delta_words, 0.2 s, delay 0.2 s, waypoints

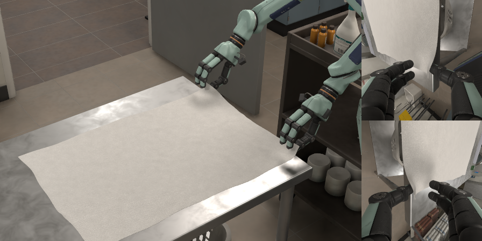R 92 1154 1905, -58 71 -40, -58 -70 -41, 35, tips 0 -30 177, 15 27 178, -15 28 178. L 353 1153 1538, -57 71 -41, 58 71 41, 35, tips 0 29 177, 15 -29 178, -15 -29 178. Camera 1191, 0 57 82, 100 0 0

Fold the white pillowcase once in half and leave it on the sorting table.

R down 1 close 16t500508500i500491500m500491500 L right 0 close 9t500498499i500508500m500506500
